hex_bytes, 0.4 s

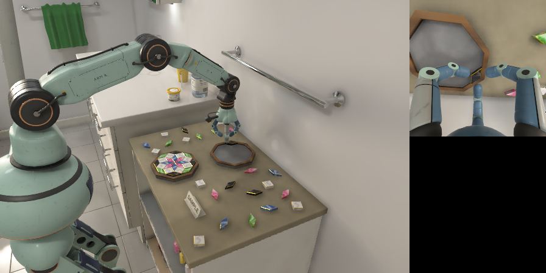R 86 678 1142, 0 100 1, 1 -1 100, 32, tips 0 -24 133, 21 12 133, -20 12 132. Base. Camera 732, 0 51 86, 100 1 0

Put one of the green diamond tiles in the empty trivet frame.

8177ED7D1800800800C5F800800800800800800800800800800800800
